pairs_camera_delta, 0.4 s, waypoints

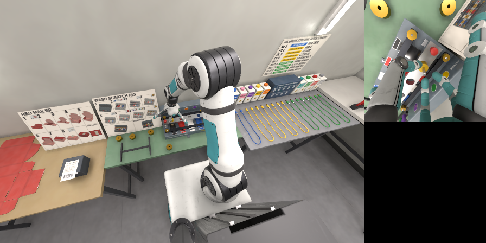R -80 -33 883, -10 52 85, 11 -84 52, 34, tips 0 -25 146, 113 -37 129, 15 20 146, -15 20 146, -113 -36 129. Base. Head -14 54. Camera 837, 0 -58 -81

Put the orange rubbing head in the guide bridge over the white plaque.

position x=+42 y=-49 z=-18 rotation rx=-0.1 ry=+0.0 rz=+0.0 thumb thumb_x=+0 thumb_y=-1 thumb_z=+0 index index_x=+0 index_y=+0 index_z=+0 middle middle_x=+0 middle_y=+0 middle_z=+0 ring ring_x=+0 ring_y=+1 ring_z=+0 little little_x=+0 little_y=+0 little_z=+0 | base forward=+0 left=+0 turn_left=+0.0
